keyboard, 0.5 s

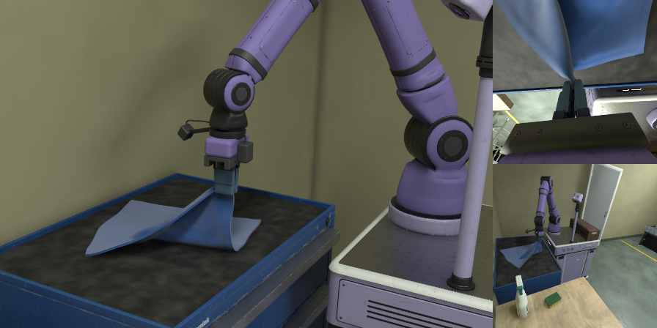R -25 389 1190, 0 100 0, 38 0 92, 5. Camera 1481, 1 28 96, 100 -4 0

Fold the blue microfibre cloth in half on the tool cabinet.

> d26 f19 w69
